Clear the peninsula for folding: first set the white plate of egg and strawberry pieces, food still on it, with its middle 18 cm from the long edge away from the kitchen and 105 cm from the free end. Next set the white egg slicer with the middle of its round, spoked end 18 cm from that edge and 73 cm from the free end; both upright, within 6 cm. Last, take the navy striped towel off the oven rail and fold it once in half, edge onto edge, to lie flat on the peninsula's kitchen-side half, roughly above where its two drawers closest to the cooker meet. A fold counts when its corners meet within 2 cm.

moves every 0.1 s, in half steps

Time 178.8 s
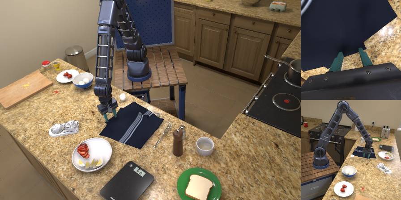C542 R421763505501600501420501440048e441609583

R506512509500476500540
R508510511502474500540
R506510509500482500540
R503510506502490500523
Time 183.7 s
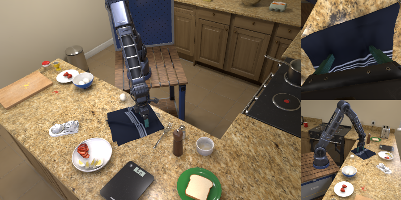C542 R471763500500600500537500407109e447610579

R497508535500450500500
R494506534502450502500
R492506532502448500500
R492506530500450500500
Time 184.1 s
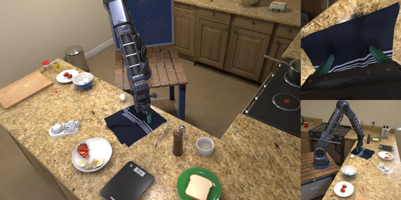C542 R471763505500600500562500421109e444609582

R491506526500456500500
R492506520500466502500
hold
R495506507502490500500
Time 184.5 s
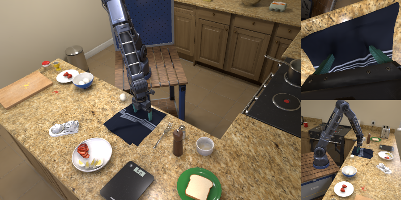C542 R470763508499600499577500436109e442608584

hold
hold
hold
R500484502
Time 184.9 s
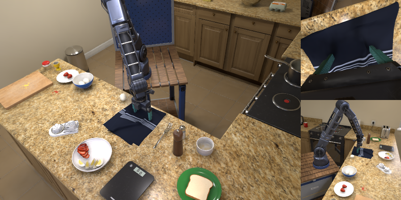C542 R470763509500600500578500437109e442608584

R498468498
R488452478500504502500
R474452452500508500500
R460466422500514500500
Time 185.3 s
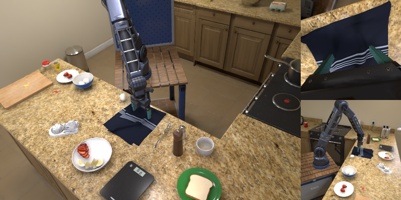C542 R468757506499600500577501436109e441607587

R453484403500518500500
R448496392500520500500
R446500388500520500500
R443502387500520500500
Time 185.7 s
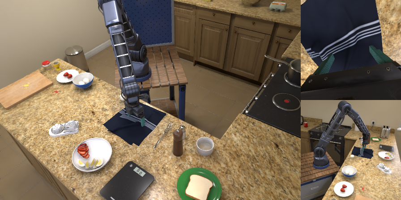C542 R460755489500600501569501428109e437612578

R446502388500520500500
R447502394500518500500
R453502405498518500500
R463502424498514500500
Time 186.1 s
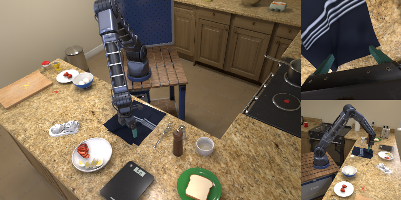C542 R451755471500600501561501421109e433620567

R473502444498510500500
R484500469
R493500485
hold
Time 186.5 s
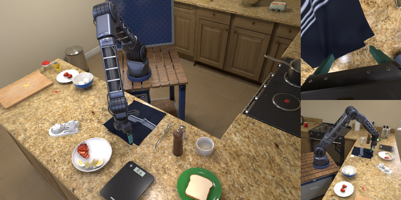C542 R448756463500600501557500418109e432623563

hold
hold
R482498514500500502460
R463496528500500502460
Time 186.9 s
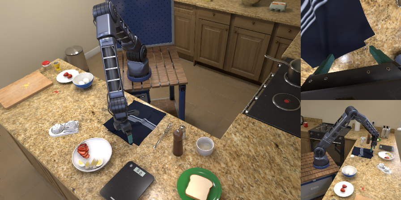C542 R447756463500600500557500418109e432623563

R434492548500500502460
R416492559
R407498567502500500461
R413508564
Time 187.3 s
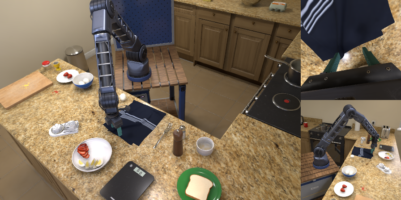C542 R433755474499600501557501418067e427619571

R439526544
R468536523
R491540506
R498532500
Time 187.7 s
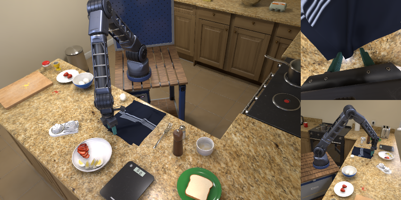C542 R427760478499600501557501418053e424619572

R500526500
R500522502
hold
hold
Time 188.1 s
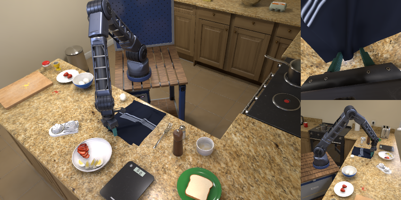C542 R427763478499600501557501418053e423620570

R500506500
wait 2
R498508502500500500540
R495508507500500500540
R492508512500500500540
R489508516500500500540
R492510512500500500534
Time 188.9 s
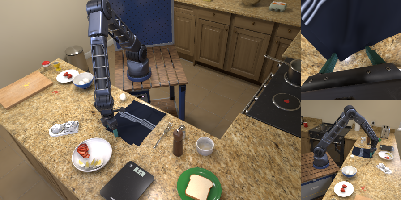C542 R426763479499600501557501418094e423620571

hold
hold
hold
R500484502
R504466501500500500500
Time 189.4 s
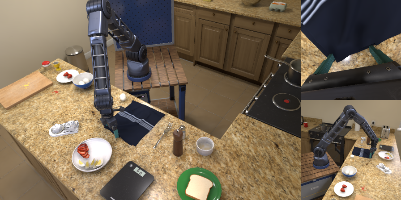C542 R425763480499600501557501418109e423619572

R525444491500492500500
R549434480500484500500
R574440469500474500500
R585452465500470500500
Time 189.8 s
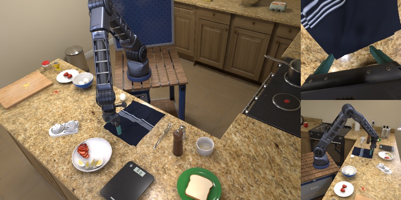C542 R432753477499600501563501423110e426617575

R577468469500472498500
R561476476500478498500
R534488487
hold
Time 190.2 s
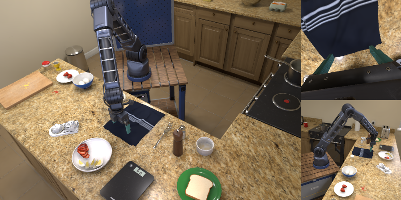C542 R443749473500600500573500432110e428617574

hold
hold
hold
R503510483500506500474
R508522466500516500500
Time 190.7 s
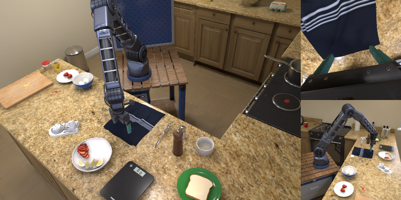C542 R443749473500600500573500432110e428617573

R514536444500526502500
R514546438500530502500
R512550447500524502500
R506550466500514500500
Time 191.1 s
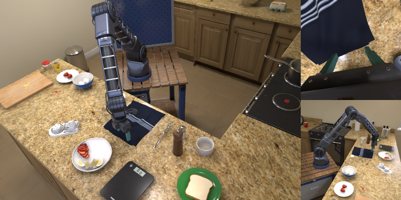C542 R446756463499600501562501422084e430624563

R503542485
R501532496498502500500
R502524500
R500520500
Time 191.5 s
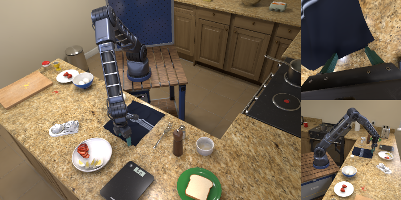C542 R446762461499600501560501420084e430627559

R500514500
hold
hold
hold
R500506500500500500520
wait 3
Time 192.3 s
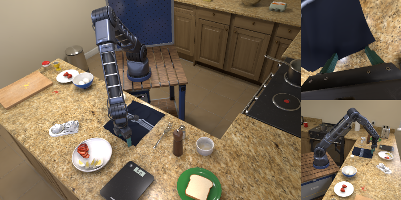C542 R446763461499600500560501420084e430627558

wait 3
R500508500
hold
hold
R500510500
hold
hold
R500486500
R498470502
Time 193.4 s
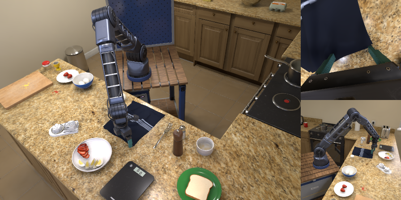C542 R446763461499600500560501420103e430627559

R495446515500496500500
R490432531500490500500
R483432550500482498500
R479444561500478498500
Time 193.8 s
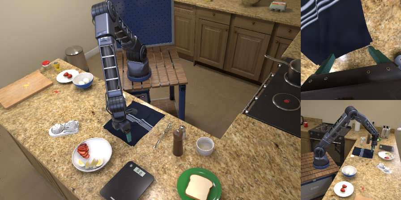C542 R445753465499600500564500423104e430622566

R479460559502480498500
R484472546502484500500
R491484526
R496492513500496500500
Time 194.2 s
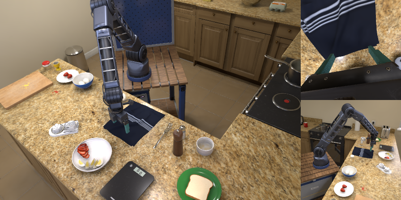C542 R441748474500600500571500430104e428616575

hold
hold
hold
R492480510500500500506
